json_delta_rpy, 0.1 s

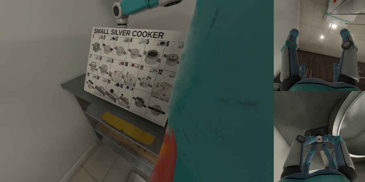R 515 -592 113, 0 0 -100, -53 85 0, 23, tips 0 -19 122, 18 0 122, 0 18 122, -17 0 122. L 300 297 167, 0 0 -100, -50 -87 0, 126, tips 0 73 123, 73 0 123, 0 -73 123, -73 0 123. Base. Head -60 38. Camera 120 -75 291, 39 -68 -62, -87 -50 0

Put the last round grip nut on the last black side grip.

{"right": {"position": {"x": -3.2, "y": 0.0, "z": 11.8}, "rotation": {"roll": 0.1, "pitch": -0.2, "yaw": -3.2}, "grip": 0.20, "index": {"index_x": 1.1, "index_y": 0.0, "index_z": 0.8}, "middle": {"middle_x": 0.0, "middle_y": 1.4, "middle_z": 0.5}, "ring": {"ring_x": -1.6, "ring_y": 0.0, "ring_z": 0.5}}}
